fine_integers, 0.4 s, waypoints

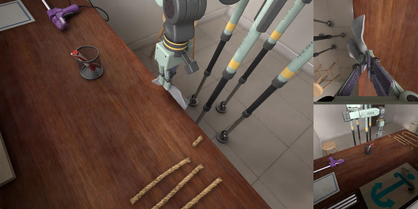R 393 407 863, 0 0 -100, 71 71 0, 5. Camera 409 791 1312, 0 -54 -84, -98 -16 10
39304,40669,86315,12005,29016,-62,501

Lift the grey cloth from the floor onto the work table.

41894,43255,85684,12031,29064,51,486
